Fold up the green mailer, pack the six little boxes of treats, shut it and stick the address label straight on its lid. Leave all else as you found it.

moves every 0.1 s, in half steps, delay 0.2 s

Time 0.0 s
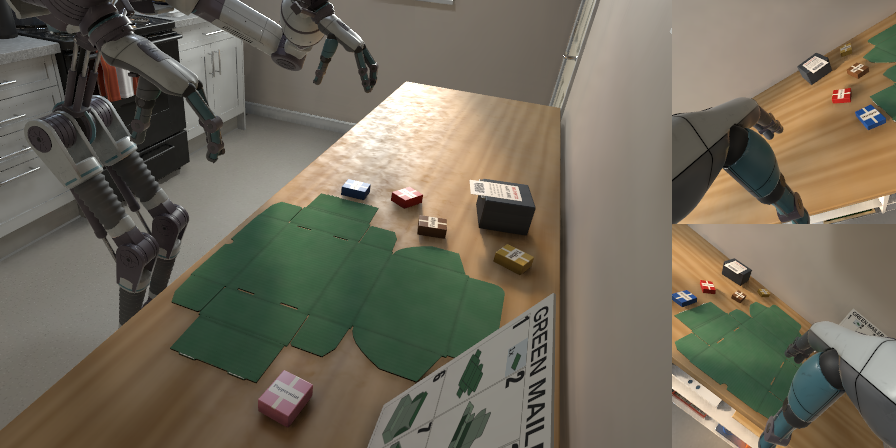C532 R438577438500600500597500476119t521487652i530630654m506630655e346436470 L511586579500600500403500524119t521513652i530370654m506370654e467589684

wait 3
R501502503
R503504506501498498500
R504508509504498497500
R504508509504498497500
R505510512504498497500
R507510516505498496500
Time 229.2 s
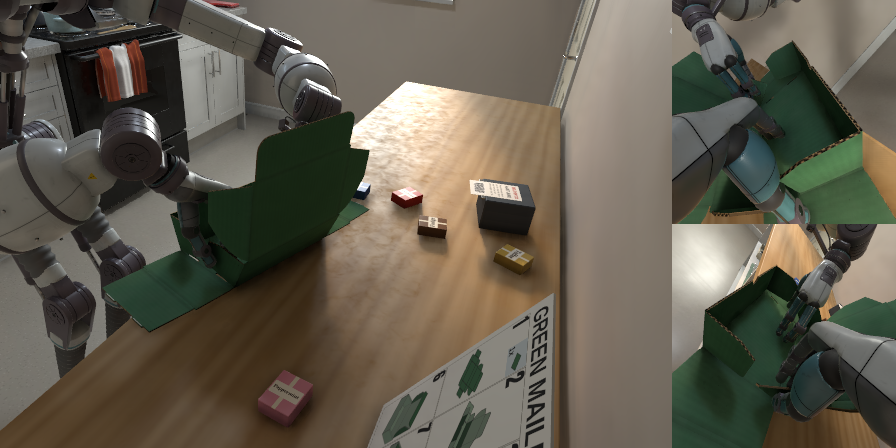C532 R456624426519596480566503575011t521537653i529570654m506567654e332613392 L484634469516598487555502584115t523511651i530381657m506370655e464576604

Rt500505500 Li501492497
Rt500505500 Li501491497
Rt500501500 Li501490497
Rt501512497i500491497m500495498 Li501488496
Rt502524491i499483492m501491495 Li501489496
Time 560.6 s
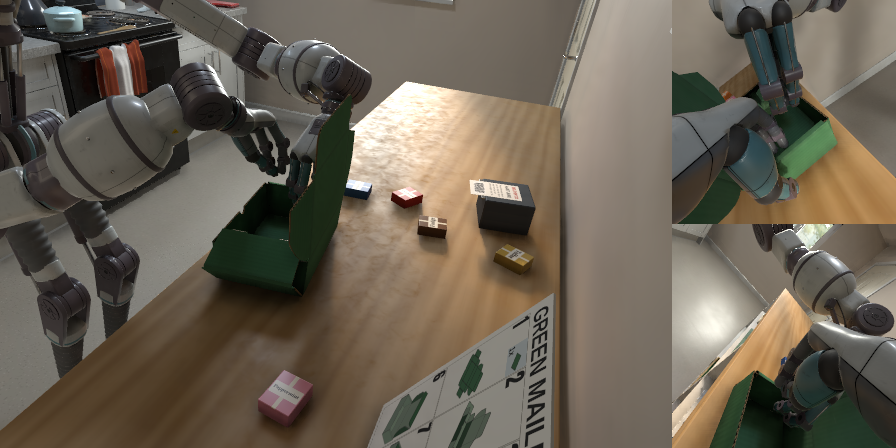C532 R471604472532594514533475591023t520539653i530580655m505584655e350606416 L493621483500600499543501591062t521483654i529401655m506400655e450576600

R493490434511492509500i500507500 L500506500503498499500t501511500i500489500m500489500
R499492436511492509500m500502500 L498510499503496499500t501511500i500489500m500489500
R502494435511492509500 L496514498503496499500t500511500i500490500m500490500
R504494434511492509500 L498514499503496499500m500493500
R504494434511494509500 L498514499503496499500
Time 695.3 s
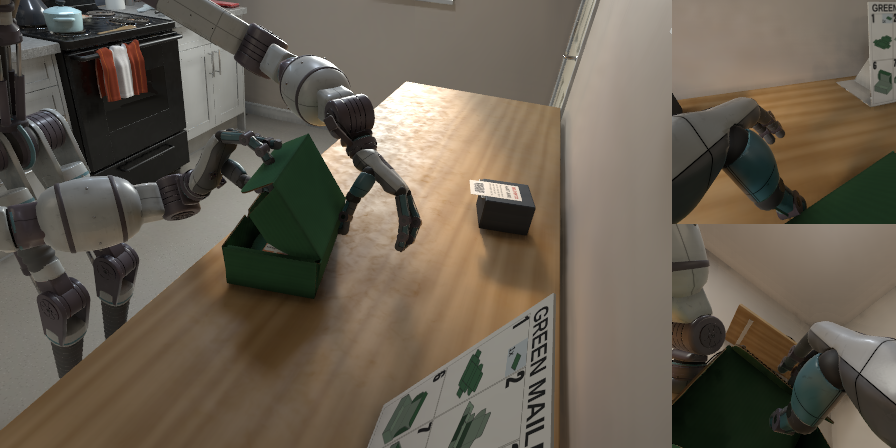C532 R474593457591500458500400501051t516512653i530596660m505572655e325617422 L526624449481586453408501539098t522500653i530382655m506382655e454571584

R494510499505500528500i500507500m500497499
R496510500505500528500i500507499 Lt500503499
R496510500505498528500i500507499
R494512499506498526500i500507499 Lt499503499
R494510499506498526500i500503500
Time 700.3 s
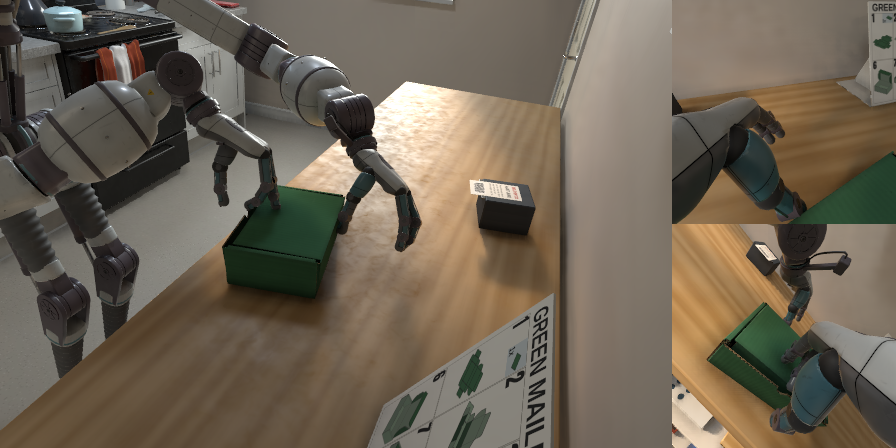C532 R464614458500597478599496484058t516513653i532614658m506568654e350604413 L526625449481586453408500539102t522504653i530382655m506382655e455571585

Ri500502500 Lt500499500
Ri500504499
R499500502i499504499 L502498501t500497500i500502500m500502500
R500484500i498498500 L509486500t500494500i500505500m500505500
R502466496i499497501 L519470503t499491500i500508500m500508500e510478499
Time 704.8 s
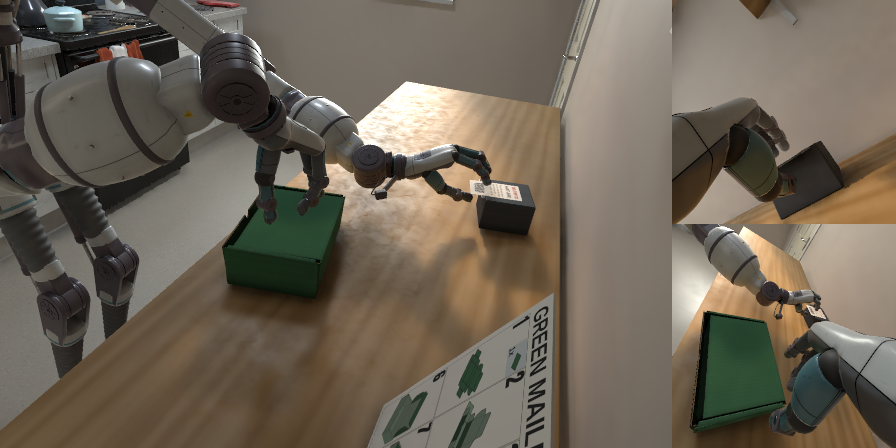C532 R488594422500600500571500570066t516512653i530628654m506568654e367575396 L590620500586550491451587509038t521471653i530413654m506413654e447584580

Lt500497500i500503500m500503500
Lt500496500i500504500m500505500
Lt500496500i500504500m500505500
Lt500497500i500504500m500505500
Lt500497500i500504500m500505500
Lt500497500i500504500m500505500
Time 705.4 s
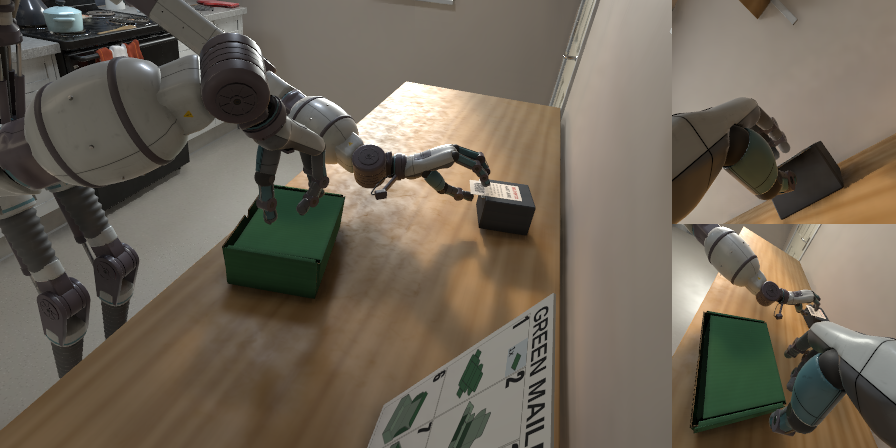C532 R488594422500600500571500570066t516512653i530628654m506568654e367575396 L590620500586550491451587509027t522466653i530418654m506419654e447584580

Lt500497500i500504500m500505500
Lt500496500i500505500m500505500
Lt500496500i500505500m500505500
Lt500496500i500505500m500505500
Lt500496500i500505500m500505500
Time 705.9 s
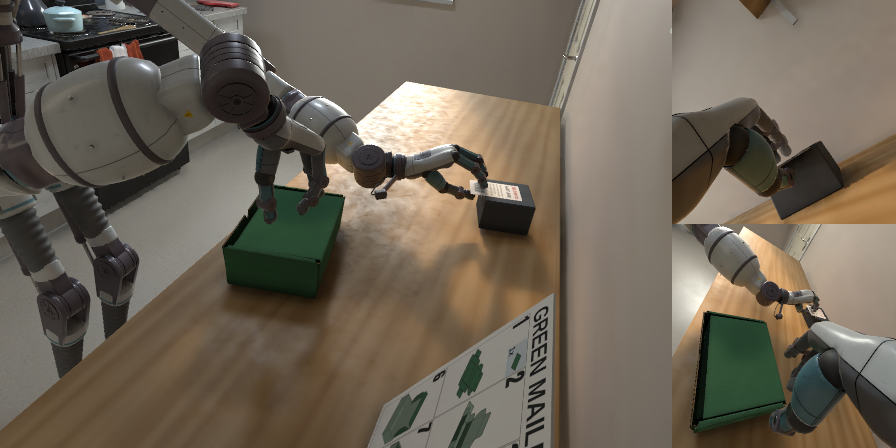C532 R488594422500600500571500570066t516512653i530628654m506568654e367575396 L589620500586550491451587509015t522462653i530425655m506427655e447584580

Lt500496500i500505500m500505500
Lt499496500i500505500m500500499
Lt499496500m500499499
Lt500496500i500500499
Lt500496500i500500499
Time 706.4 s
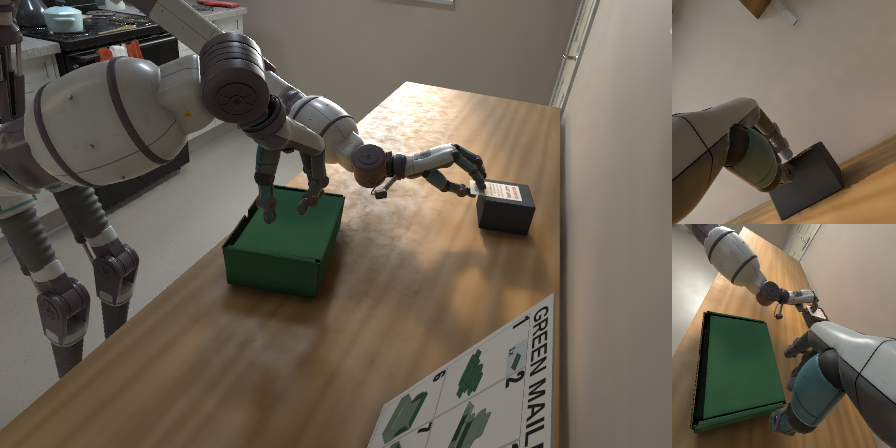C532 R488594422500600500571500570066t516512653i530628654m506568654e367575396 L589620500586550491451587509005t521456653i530430655m506430654e447584580

Lt500495500
Lt500499499i500504499
Lt501496498i500507498m500502499
Lt501493497i500509497m500504499
Lt501492498
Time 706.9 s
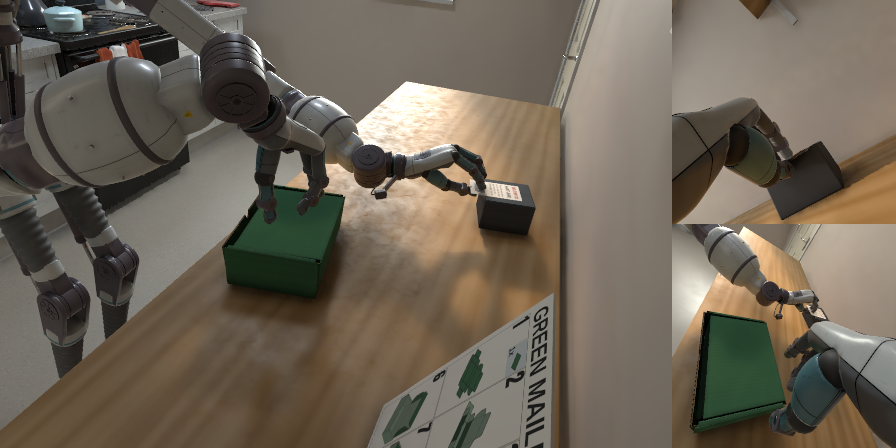C532 R488594422500600500571500570066t516512653i530628654m506568654e367575396 L589620500586550491451587509002t522452653i530430655m506429654e447584580

hold
hold
hold
L504494497t500495498m500503498
L506486497
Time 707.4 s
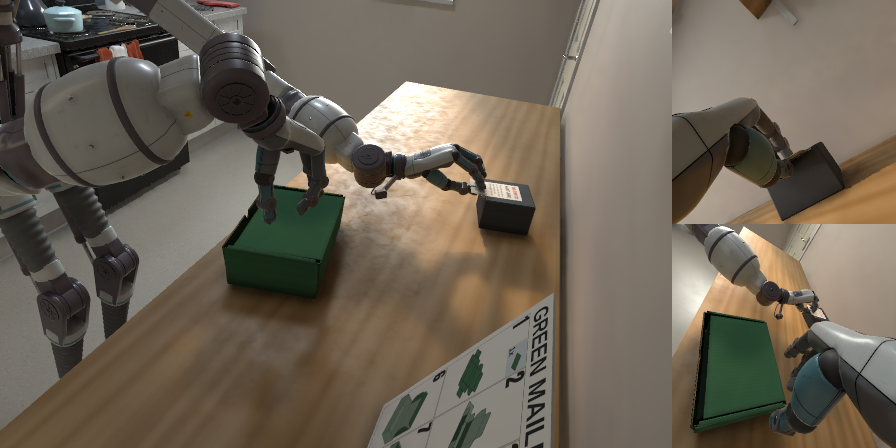C532 R488594422500600500571500570066t516512653i530628654m506568654e367575396 L589619500586549491451587509000t522450652i530430654m506430654e447584580

L508480498t501494498i499508497
L508478498
L508476498i500506498
L510474499i500504499m500501500
L512472500t502493498i500501500m500499501
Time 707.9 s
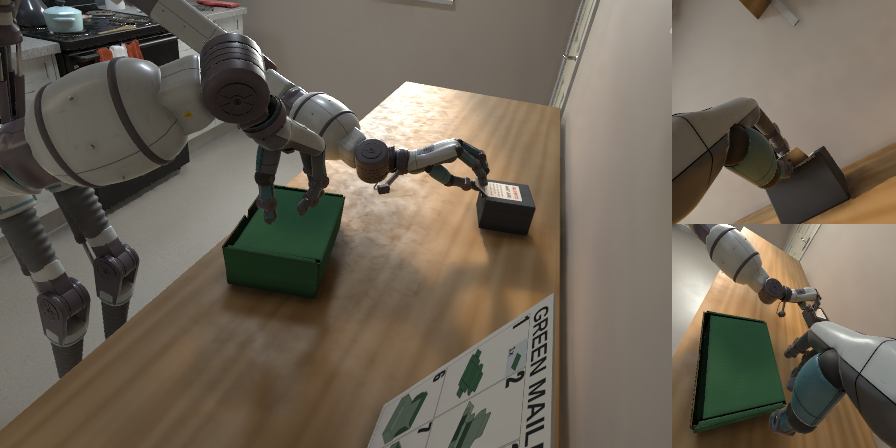C532 R488594422500600500571500570066t516512653i530628654m506568654e367576396 L591615499586550491451586510000t520453653i530436653m506433652e447583581

L512480500t501496499
L504496500t501496499i500503499
Lt500495499i500504499m500502500
Lm500502499
Lt501493498i500505499m500503499
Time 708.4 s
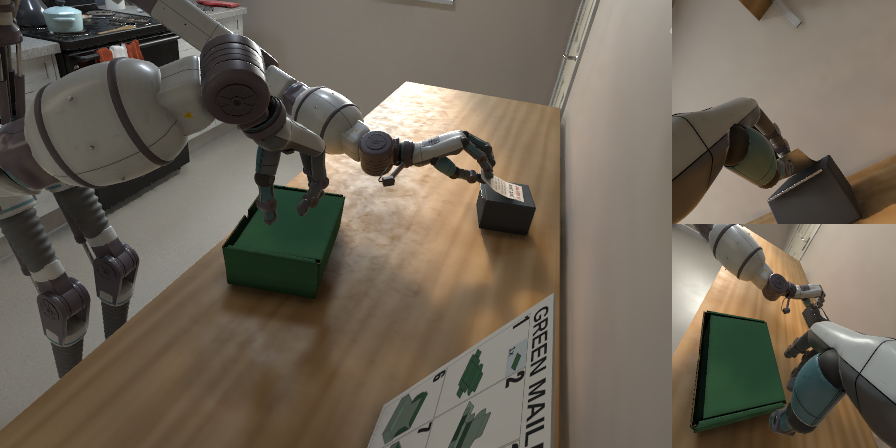C532 R488594422500600500571500570066t516512653i530628654m506568654e367576396 L593611499586550491451587509000t521451653i530435654m506432654e448581581

Rt505503500i500498500m500500501 L500496500t501492497i500506498m500503498
Rt505506501i500495501m500497501 L500482500
Rt504506500i500497500m500496500 L499466502e506488519
Rt501506500i500501499m500497500 L496450503
Rt501505500i500504498 L494440503
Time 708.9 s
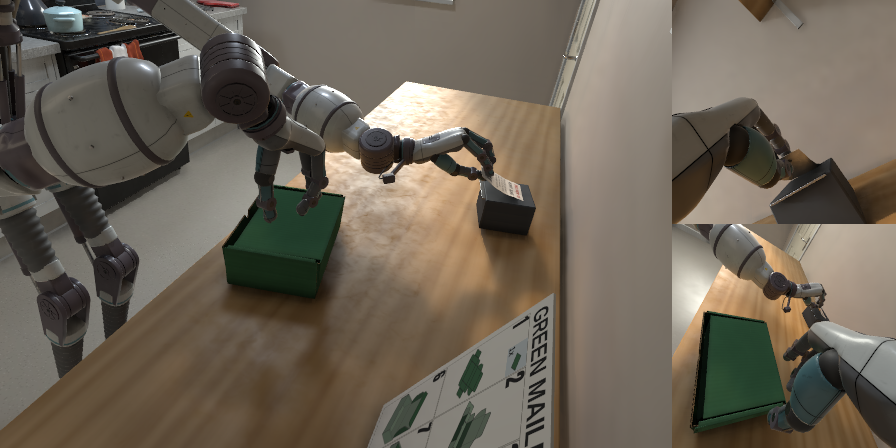C532 R488594422500600500571500570055t521517653i530619657m506566654e367575396 L593607499586550491451587509000t521451652i530435654m505433653e449580583

Rt500505500i500505498 L480438498
Rt500505500i500510497 L466438495
Rt500505500 L449446488e496500544
Rt500505500 L440458490
Rt500504500 L433474486
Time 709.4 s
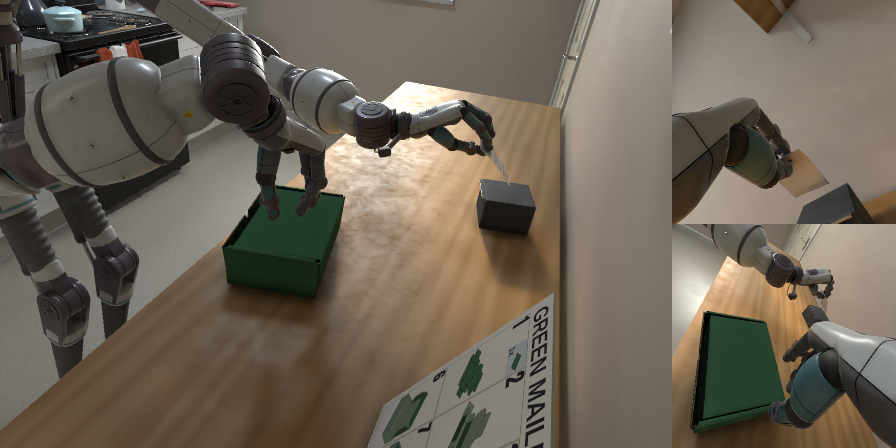C532 R488594422500600500571500570049t521524653i529622656m506565655e367575396 L585591498586550491451587509000t521451652i530436654m505433653e449579592

Rt500504500 L430486482501500498500
Rt500504500 L429494479e486518522
Rt500504500 L429498479499500497500
Rt500503500 L428500477
Rt500503500 L429500475499498497500e483518506
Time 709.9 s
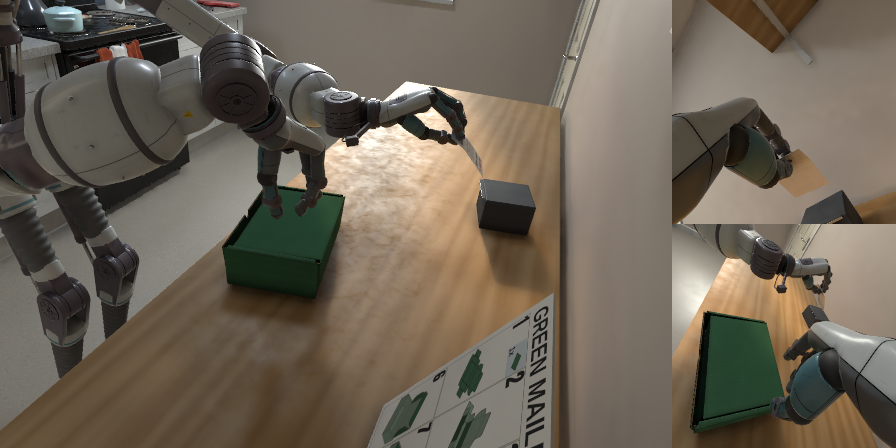C532 R488594422500600500571500570042t522531653i529623656m506565655e367576396 L565587493587549491452587509000t521451652i530436654m505433653e445583600

Rt500503500 L430498473t500492498m501503499
Rt500503500 L429500472499500497500
Rt500503500 L430502470
L430500470499500497500e486520492
Rt499502500 L431498469
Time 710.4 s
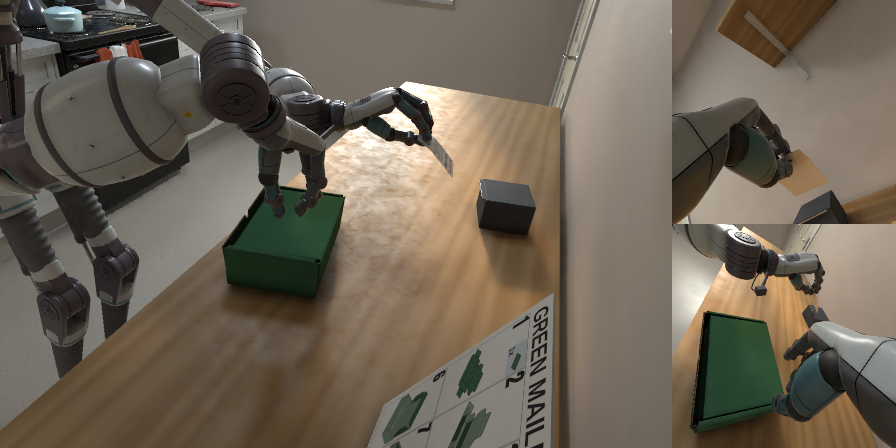C532 R488594422500600500571500570038t522535653i529623656m506565655e367576396 L547587487588547491453588509000t521451653i530435654m506433653e440589601

Rt499502500 L430500470499498497500
Rt500503500 L430502470e485520485
L430500470501500498500
Rt500503500 L431498469502500496500
L431502467499498497500
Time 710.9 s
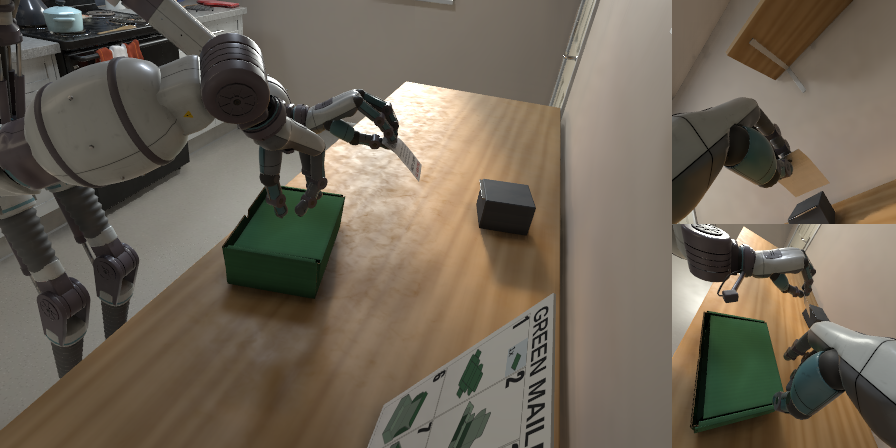C532 R488594422500600500571500570035t522539653i529623655m506565655e367575396 L528586479589545491455589508000t521451653i530435654m506433653e436594598

Rt500502500 L432502465499498497500e485522473
Rt500503500 L432504465499500497500
L433508468
Rt500503500 L432508465499500497500e482522470
Rt500503500 L432506462
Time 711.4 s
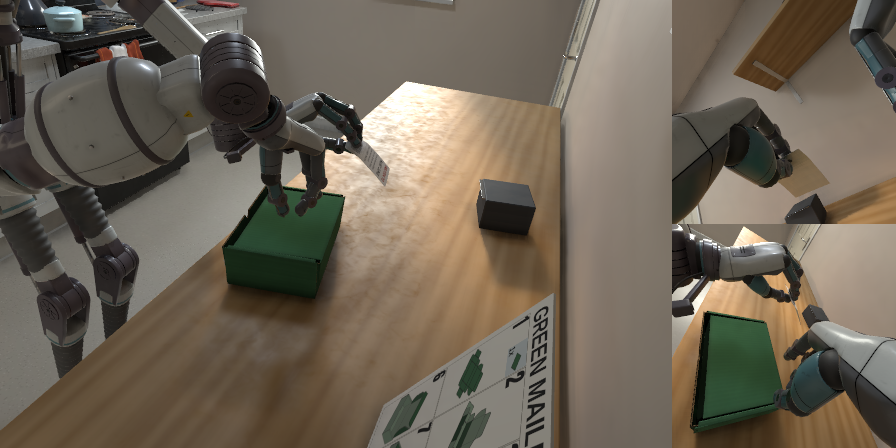C532 R488594422500600500571500570031t522543653i529623655m506565655e367575396 L510587470590544491457590508000t521451653i530435654m506433653e431601592

L433508463
Rt500503500 L433510463501498498500
L436510463e480518462
Rt499503500 L440510464499500497500
L444508465
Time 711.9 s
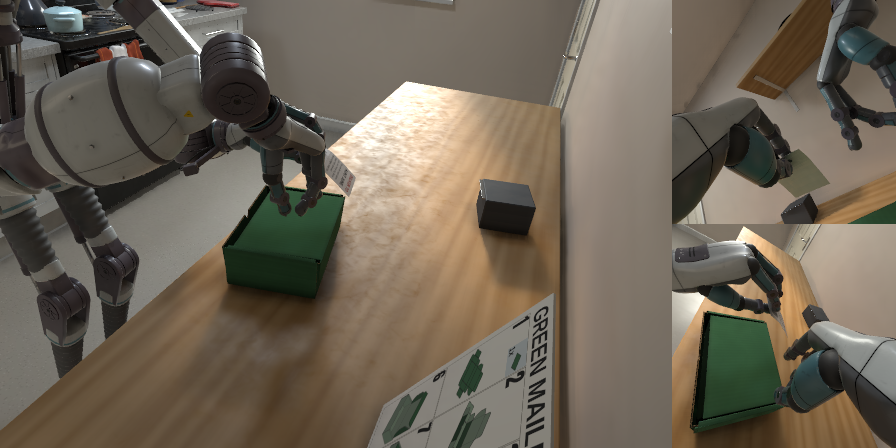C532 R488594422500600500571500570027t522547653i529623655m506565655e367575396 L492589461590542491459591507000t521451653i530435654m506433653e426606583

Rt500503500 L450510470
Rt500503500 L459506475e488510473
Rt500501500 L469504481t500493498i499506498
Rt500501499i500502500m500498500 L478504486
Rt500499500i501503499m500499500 L486504492
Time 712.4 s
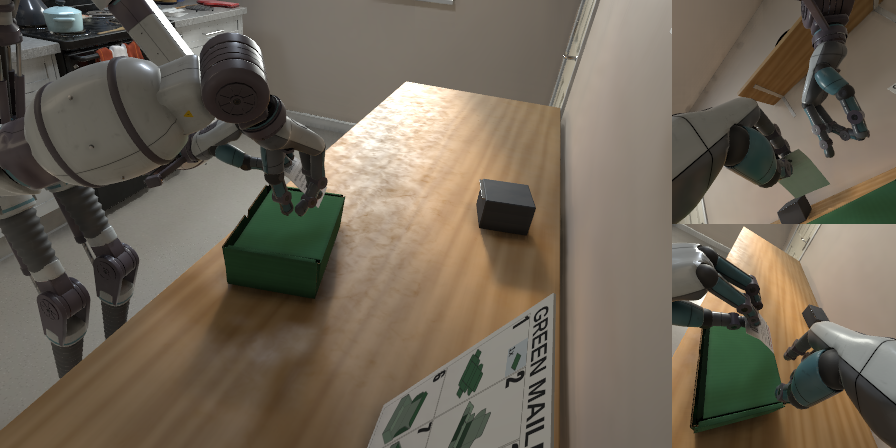C532 R488594422500600500571500570023t521550653i529623655m506565655e367575396 L479591453591541491460591507000t521451653i530435654m506433653e421610575

Rt500501500i500499499
Ri500497500m500501500
Ri500496500
Ri500496500
Ri500496500
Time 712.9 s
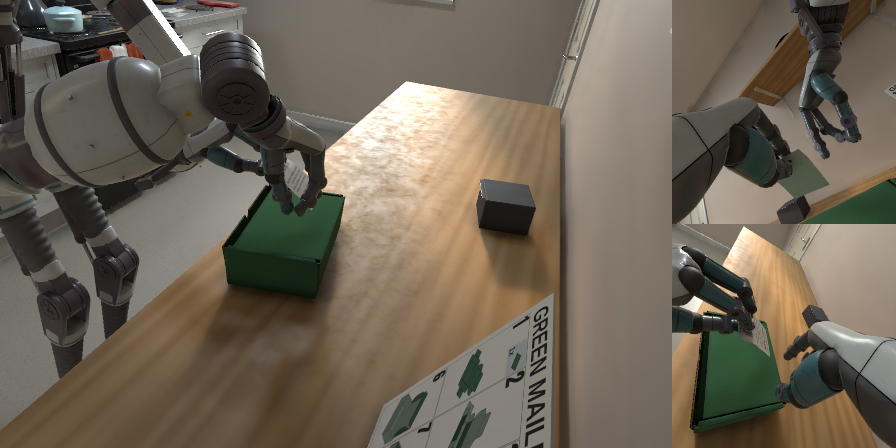C532 R488594422500600500571500570021t522551653i530621655m506564655e367575396 L478591452591541491460591507000t521451653i529436654m506433653e420611574

Ri500496500
Ri500496500
Ri500496500
Ri500496500
Rt500498500i500496500
Ri500496500
Rt500498500i500496500
Rt500498500i500496500 Li500507497m500503499
Rt500498500i500496500
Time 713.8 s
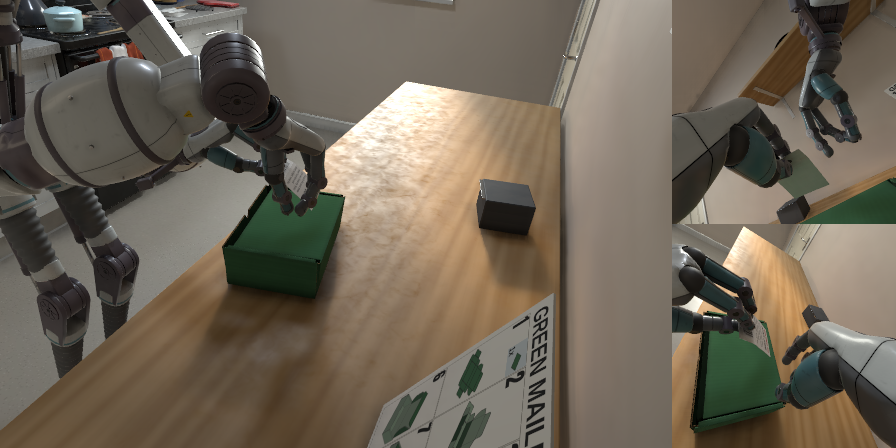C532 R488594422500600500571500570017t522549653i529609655m506564655e367575396 L478591452591541491460591507000t521451653i529436654m506433653e420611574

Rt500498500i500496500
Rt500498500i500496500
Rt500498500i500496500
Rt500498500i500496500
Rt500498500i500495500
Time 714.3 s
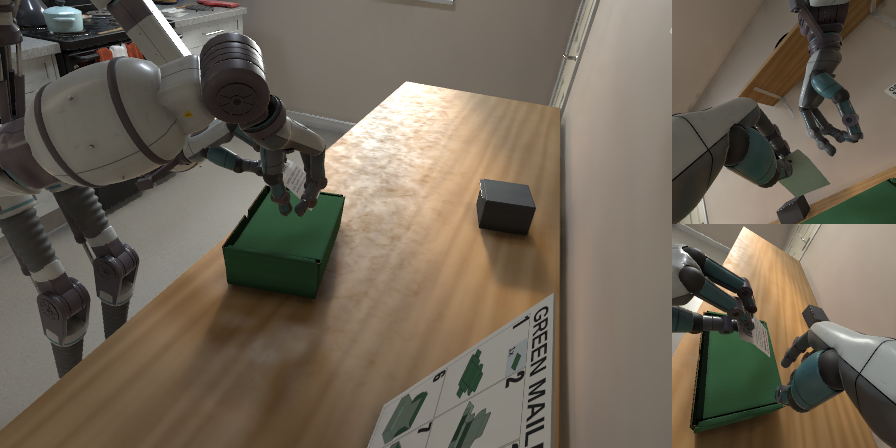C532 R488594422500600500571500570017t521547653i529603655m506564655e367575396 L478591452591541491460591507000t521452653i529436654m506433653e420611574

Ri500495500
Rt500498500i501495500
Ri501495500
Ri500495500
Rt500499500i500494500
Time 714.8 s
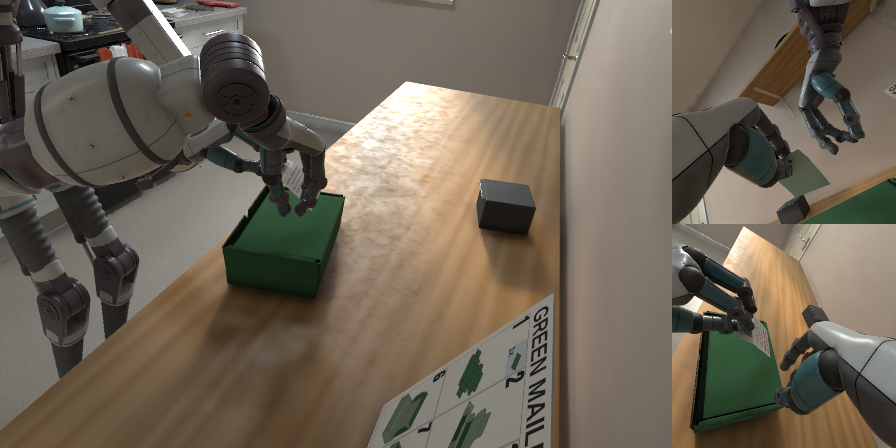C532 R488594422500600500571500570016t521544653i530595655m506564655e367575396 L478591452591541491460591507000t521452653i529436654m506433653e420611574

Ri500494500
Ri500494500
Rt500499500i500494500
Ri500494500
Ri500494500
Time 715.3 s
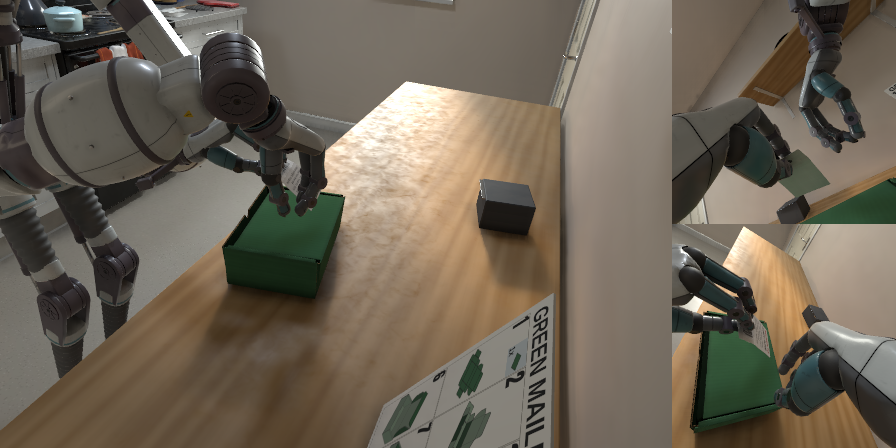C532 R488594422500600500571500570012t521543653i530586655m506564655e367575396 L478591452591541491460591507000t521452653i529436654m506433653e420611574

Ri500494500
Ri500494500
Ri500494500
Ri500494500
Ri500494500
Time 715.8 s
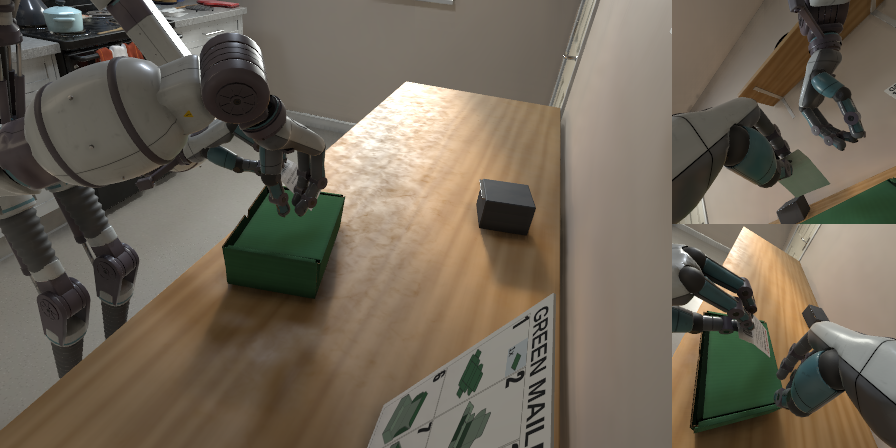C532 R488594422500600500571500570007t521542653i530575655m506564655e367575396 L478591452591541491460591507000t521452653i529436654m506433653e420611574

Ri500493500
Ri500493499
Rt501501500i500497499 L504510500496498498500
Rt501505499i500497499m500498499 L509522500493498501500
Rt500501500i500499500m500499500 L510530499492500502500
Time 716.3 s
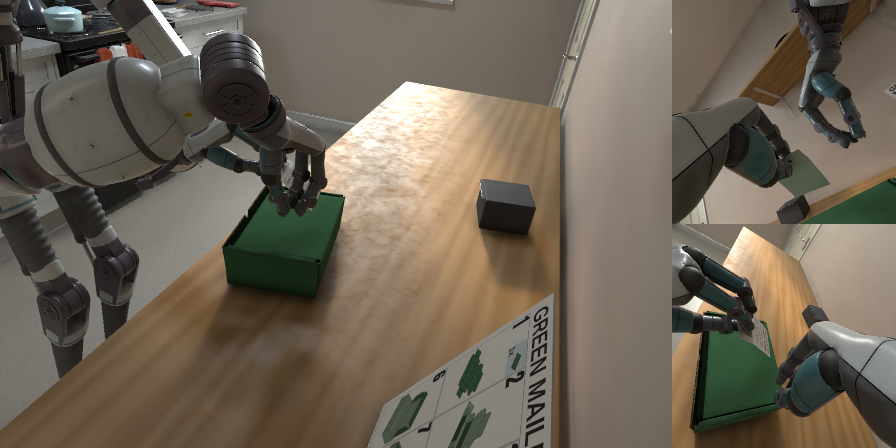C532 R488594422500600500571500570003t521542653i530567654m506564655e367575396 L478592452591540491460591506000t521452653i529436654m506433653e420611574

Rt500503500i500498500m500501500 L510528499492500502500e497502501
Rt500503500m500501500 L510528499493500501500
Rt500504500 L510526499493500501500i500506498m500504498
Rt500504500 L504520500495500502500
Rt500504500 L502506501
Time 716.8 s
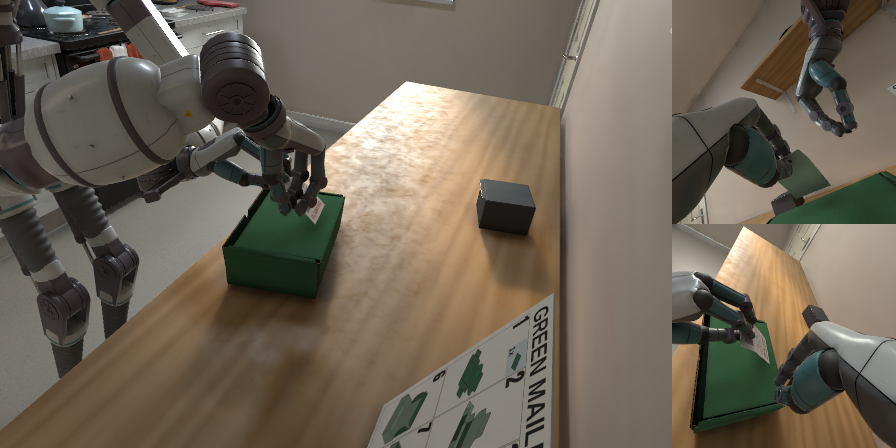C532 R488594422500600500571500570000t522547653i530565654m506564654e367575396 L481599452590541488459591499000t521452653i529436654m506433653e418612574

Rt499500500
Rt500504499i500497499m500498500
R501502503t501508497i500494498m500497499
R506504517502496501500t501510497i499493498 L501508498
R513508535505492503500i499493498 L499514497
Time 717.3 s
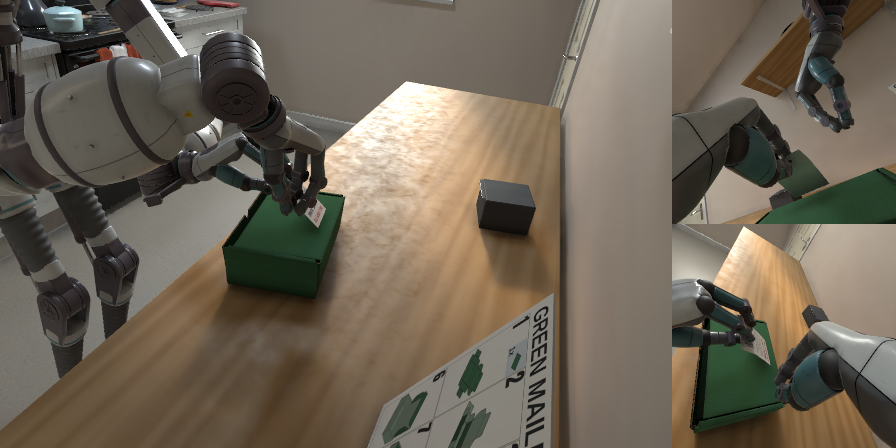C532 R488594423500600500571500570000t521550653i530565654m506563654e367576396 L481600452590541488458591498000t521452653i529436654m506433653e418612574

R518514546509488505500 L496518498504500502500
R517518548511484506500 L493520501502500505500
R514520549511482506500 L493520501501500507500
R513524546512482507500t502509497 L490520501501500507500
R513526543512482507500 L493518501503500506500
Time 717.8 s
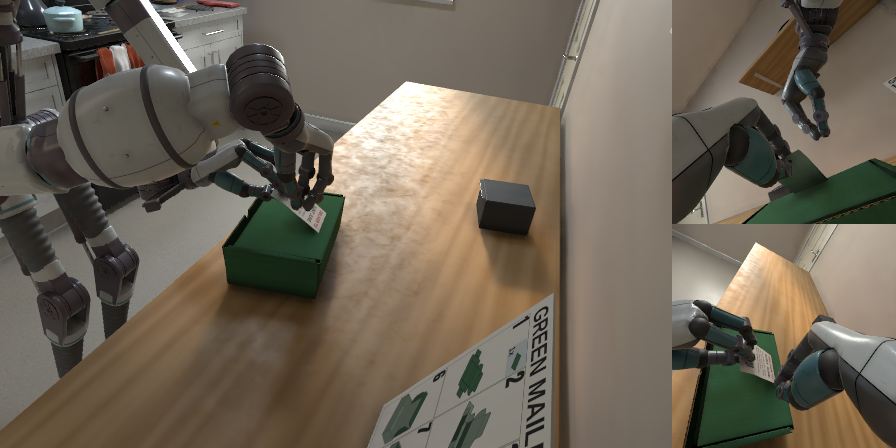C532 R492598434495600507562497578000t521551653i530564655m506562654e374577403 L480605452589544488456590499000t521452653i529436654m506433653e416614574

R511530542510484508500 L495518502503500506500
R508532539509486505500i500493497 L497514501501500507500
R507534533509486505500 L497512501e499500497
R504532525507490504500 L498506499
R505524521505494503500
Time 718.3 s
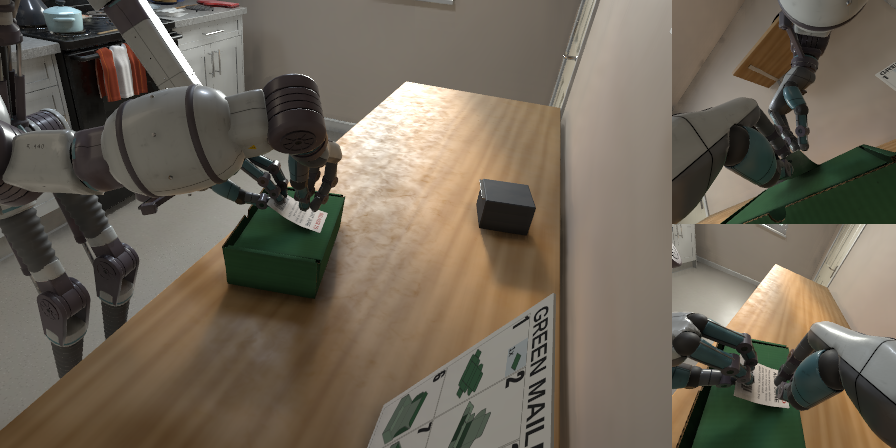C532 R494606445488598516550493586000t521551652i530564654m506562654e382578411 L478610452586549489451587500000t521452653i529436654m506433653e414615574

R500516512
R500506504500498500500
hold
hold
R500508500 L496502503
